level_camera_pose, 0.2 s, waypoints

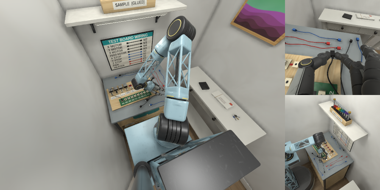R 155 800 621, 73 58 36, 46 -3 -89, 9, tips 0 -17 175, 30 94 176, 0 15 178, -30 95 176. Base. Camera 899, 0 84 54, 100 0 0
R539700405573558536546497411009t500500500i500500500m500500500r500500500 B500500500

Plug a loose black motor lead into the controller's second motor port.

R538699405572560536546497411000t500516493i500501500m500473487
